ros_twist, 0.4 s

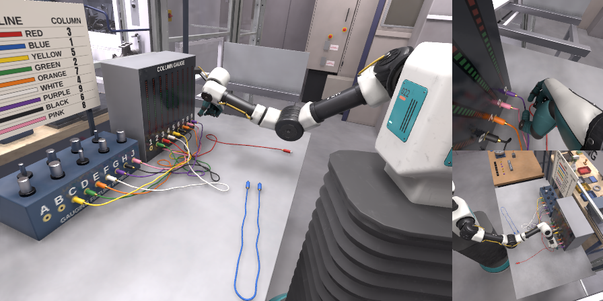R 582 -510 99, 47 5 -88, -32 -92 -23, 10, tips 17 29 106, 18 65 107, 6 43 74, -10 40 66, -21 39 60. Base. Camera 398 520 515, 6 -87 -48, -99 -11 8

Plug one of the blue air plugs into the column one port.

twist: {linear: {x: 0.000, y: 0.001, z: 0.000}, angular: {x: -0.01, y: 0.00, z: 0.00}}
gripper: {position: 0.011}
thumb: {thumb_x: 0.000, thumb_y: 0.000, thumb_z: 0.000}
index: {index_x: 0.000, index_y: 0.000, index_z: 0.000}
middle: {middle_x: 0.000, middle_y: 0.000, middle_z: 0.000}
ring: {ring_x: 0.000, ring_y: 0.000, ring_z: 0.000}
little: {little_x: 0.000, little_y: 0.000, little_z: 0.000}
cmd_vel: {linear: {x: 0.003, y: 0.232}, angular: {z: -0.371}}
